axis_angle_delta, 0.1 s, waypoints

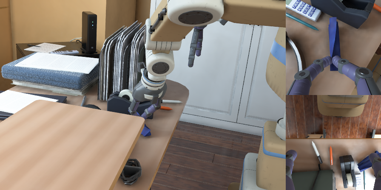R 339 -72 951, 0 0 -100, 0 100 0, 126, tips 0 -74 146, 0 74 147. L 438 138 812, 25 -44 -86, -76 -64 10, 0, tips 0 5 147, 0 -9 149. Camera 192 1032 1222, 25 -90 -35, -95 -29 7

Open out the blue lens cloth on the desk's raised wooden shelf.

right position: 0.0 0.0 0.0; rotation: 0.69 -0.73 0.00 0.1
left position: 0.0 0.0 2.9; rotation: 0.70 -0.71 0.05 0.9; thumb: 0.0 -0.6 -0.2; index: 0.0 0.9 -0.4
